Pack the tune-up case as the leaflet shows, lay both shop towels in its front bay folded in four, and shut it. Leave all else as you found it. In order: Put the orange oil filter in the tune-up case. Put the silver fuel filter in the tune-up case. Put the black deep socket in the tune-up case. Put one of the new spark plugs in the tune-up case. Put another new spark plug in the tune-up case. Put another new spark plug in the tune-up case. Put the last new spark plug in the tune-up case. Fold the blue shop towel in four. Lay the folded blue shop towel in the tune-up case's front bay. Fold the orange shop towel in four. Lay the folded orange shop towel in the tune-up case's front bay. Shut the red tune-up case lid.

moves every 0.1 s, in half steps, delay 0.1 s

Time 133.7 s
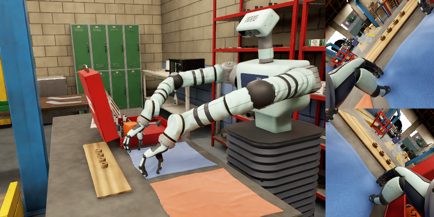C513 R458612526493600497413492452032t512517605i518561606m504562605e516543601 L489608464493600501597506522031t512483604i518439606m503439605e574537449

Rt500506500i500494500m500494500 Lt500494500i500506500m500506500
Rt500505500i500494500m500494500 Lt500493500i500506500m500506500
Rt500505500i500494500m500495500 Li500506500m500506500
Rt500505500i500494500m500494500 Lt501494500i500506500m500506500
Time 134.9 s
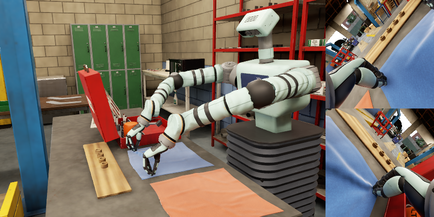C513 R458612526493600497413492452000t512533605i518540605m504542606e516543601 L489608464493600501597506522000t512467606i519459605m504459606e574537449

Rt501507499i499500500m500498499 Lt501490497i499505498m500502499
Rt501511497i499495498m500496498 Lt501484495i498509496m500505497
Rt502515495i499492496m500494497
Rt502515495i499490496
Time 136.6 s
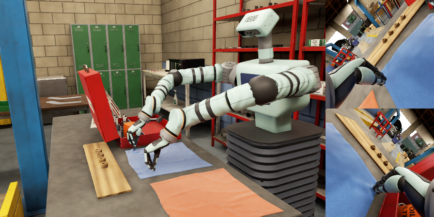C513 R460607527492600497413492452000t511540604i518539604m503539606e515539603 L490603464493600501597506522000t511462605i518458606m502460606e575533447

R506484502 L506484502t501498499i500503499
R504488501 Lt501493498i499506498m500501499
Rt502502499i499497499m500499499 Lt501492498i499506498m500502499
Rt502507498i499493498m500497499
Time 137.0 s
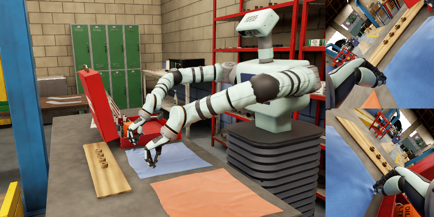C513 R460604527492600497413492452000t511539604i518543606m503542605e515537604 L490601464493600501597506522000t512463605i518457606m503459605e576532447

Rt502509497i499492497 Lt501497499i500503499m501500500
Rt502505498i499495498m501498499 Lt501500500i500501500
Rt502501499i499498499m501499499
Rt502497501i499501500m501501500 L504496501t501497499i499503499
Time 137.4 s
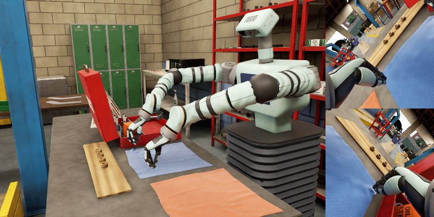C513 R460604527493600497413492452000t511540604i518541605m503541605e515537604 L490601464493600501597506522000t512463605i518457606m504459605e576532447

Rt503509496i498492497m500497498 Lt501494498i499505498m500501499
Rt503515494i498488495m500495497
Rt503513494i499489495 Lt501493497i499506498m500502499
Rt503510496i500491496m501496498 Lt502489496i499508497m500503499
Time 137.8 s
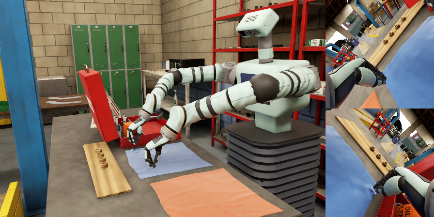C513 R460604527493600497413492452000t510540603i516542605m503541605e515537604 L490601464493600501597506522000t512463605i518457606m504459605e576532447

Rt504509497i500493497m501496498 Lt502489496i499509497
Rt503511495i499492496m501495497 Lt502493497i499507497
Rm500495497 Lt501496498i499505498m500501499
Rt503509496i499493497m500496498 Lt501498499i499503499m500500499
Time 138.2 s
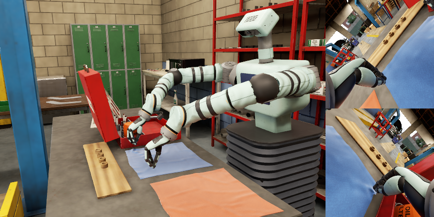C513 R460604527493600497413492452000t511541603i518540605m503542605e515537604 L490601464493600501597506522000t512463604i518458605m504459605e576532447

Rt503511495i498492496m501495497 Lt502493498i499504499m500501499
Rt503512495 Lt502488496i499506498m500503499
Ri498491496 Lt502488496i499508497
Rt503513494i498490496m500494497 Lt502491497i500506498m500502499
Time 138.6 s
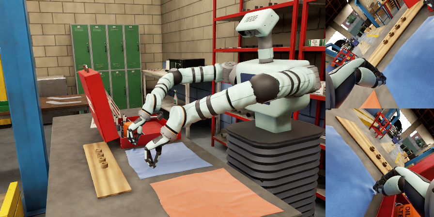C513 R460604527493600497413492452000t511542603i518540604m504542605e515537604 L490601464493600501597506522000t511462604i517458606m503459605e576532447

Rt503512495i499491496m500494497 Lt502496499i500504499m500501500
Rt504509497i500493497m500495498 Lt502497499i500503499
Rt503503499i500497499m501497499 Lm500500499
Rt503506497i499495498m501496498 Lt501498499i500502499m500500499
Rt503504498i499495498 Lt501496499
Rt502502500i499497499m501497499 Lt502491497i499506498m500502499
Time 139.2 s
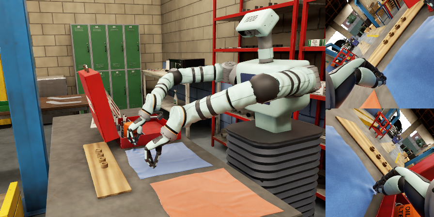C513 R460604527493600497413492452000t511542603i518541605m503542605e515537604 L490601464493600501597506522000t511463604i518458605m503459605e576532447

Rt503506498i499495498m501496498 Lt502491497i499505498
Rt503505498i499496498m501497498 Lt502494498i499503499
Rt502501500i499498499m500498499 Lt502493498
Rt502504498i499496498m500497498 Li499504499
Rt503509496i499493497m500495497
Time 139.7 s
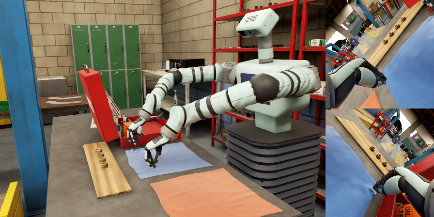C513 R460604527493600497413492452000t511541603i518540605m504542605e515537604 L490601464493600501597506522000t511463604i518459605m503459605e576532447

Lt502494498
Rt504510495i499492496m501494497 Lt502493497m501502499
Lt502492497i500506498
Rt504511495i499491496 Lt502491497i499507498m501503499
Rt504515493i499489495m501492496 Lt503489496i499509497
Lt502492497i499507497
Rt503513494i498492496m500493497 Lt502494498i500505498m500502499
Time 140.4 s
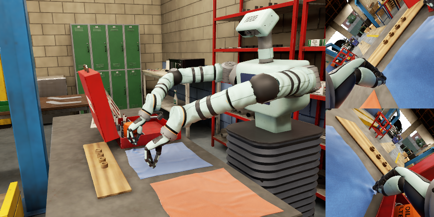C513 R460604527493600497413492452000t511542602i518539604m504542605e515537604 L490601464493600501597506522000t511462604i518458605m504458605e576532447

Rt504512495m500494497 Lt502496499i499503499
Rt504510496i499493497 Lt502497499i499501500m500501499
Rt501496501i498503501m500499499 Lt502497499
Rt501495502m500499500 Lt502494498i500503499
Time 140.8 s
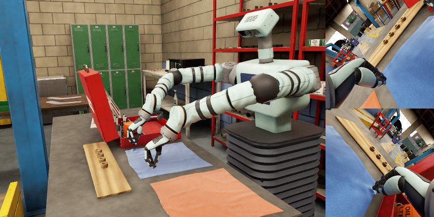C513 R460604527493600497413492452000t511542603i518539604m503542605e515537604 L490601464493600501597506522000t511464605i517458605m504459605e576532447

Rt503508497i500494498m501495498 Lt502490497i500506498m500503499
Rt504512495i499491496m501493497 Lt502489496i499507497
Rt503507497i499495498m501495497 Lt502492497i499505498
Rt503503499i499498499m500497498 Lt502496499i499503499m500502499
Rt503505499i500496499m501496498 Lt503491497i499507497m500503498
Rt504507497i500495497m501495497
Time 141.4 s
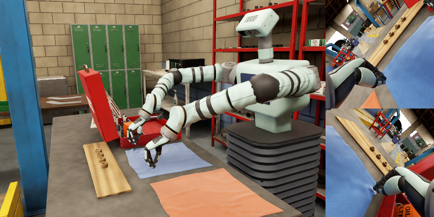C513 R460604527493600497413492452000t510542603i517539604m503543606e515537604 L490601464493600501597506522000t511462604i518457606m503458606e576532447

Rt503505498i500496498m501496498 Lt502493498i500506498
Rt503500500i500499500m500497499 Lt503490496i500507497
Rt502497501i500502500m500498499 Lt503491496
Rt502498501 Lt502494498i499505498m501502499
Lt503490496i498508497m501504498
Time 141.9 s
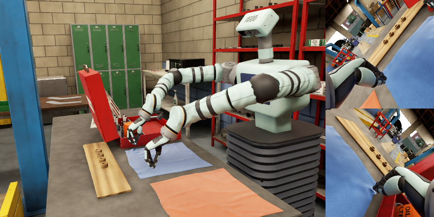C513 R460604527493600497413492452000t511541603i518539605m503543606e515537604 L490601464493600501597506522000t511461604i519458605m503458605e576532447

Rt502499500i499500500 Lt503487495i498510496m501505498
Ri500501500 Lt502489496i498509497m500504498
Rt503501500i500499500m500497499 Lt502495498i499505498m500502499
Rt503508497i499495497m501495497 Lt502498499i499502499m500501499
